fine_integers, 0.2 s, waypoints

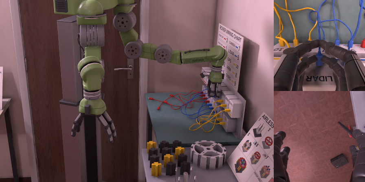R 295 -618 297, 0 0 -100, 100 7 0, 126, tips 18 -74 147, 18 74 147, -18 74 147, -18 -74 147. L 598 281 160, -4 0 -100, -43 90 2, 0, tips 19 5 145, 18 -4 145, -18 -10 146, -18 11 146. Base. Camera 848 -1629 918, -33 87 -37, 93 36 1
29548,-61836,29687,-21400,-22966,-27,12610,1842,-7384,14667,1842,7366,14673,-1842,7366,14673,-1842,-7366,14673,59764,28077,15998,6917,-30228,-110,0,1869,473,14470,1842,-443,14530,-1842,-1017,14570,-1842,1056,14569,0,0,0

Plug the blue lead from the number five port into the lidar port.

29672,-61759,29670,-21339,-23046,30,12610,1842,-7381,14668,1842,7362,14674,-1842,7362,14674,-1842,-7362,14674,60115,28270,16138,6850,-30205,-154,0,1860,-2050,12700,1842,3375,11614,-1842,2959,11789,-1842,-2954,11685,1,-10,-1
